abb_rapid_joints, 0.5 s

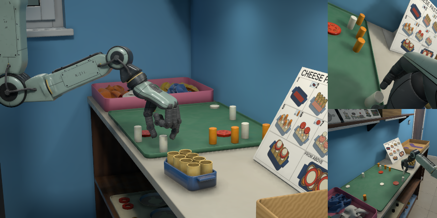R joints 48 -9 121 -9 -76 13, 361 -324 65, 0 0 -100, 48 -88 0, 22, tips 19 27 148, 20 86 150, 8 52 89, -13 49 79. Torso joints 755. Base. Camera -686 -1455 501, 66 71 -23, 73 -68 -2
MoveAbsJ [47.6,-9.0,121.1,-8.6,-75.9,13.3], vmax, fine, tool0;
g_MoveTo 22.4;
Set_thumb [19.2,27.3,148.1];
Set_index [19.9,85.5,150.3];
Set_middle [8.3,52.2,88.9];
Set_ring [-13.3,48.5,79.4];
Set_torso [755.0];
Set_base [0.0,0.0,0.0];

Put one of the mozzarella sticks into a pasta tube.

MoveAbsJ [47.6,-9.4,120.1,-8.6,-74.4,13.6], vmax, fine, tool0;
g_MoveTo 22.2;
Set_thumb [19.3,27.4,148.1];
Set_index [19.9,85.3,150.3];
Set_middle [8.3,52.3,89.1];
Set_ring [-13.3,48.5,79.5];
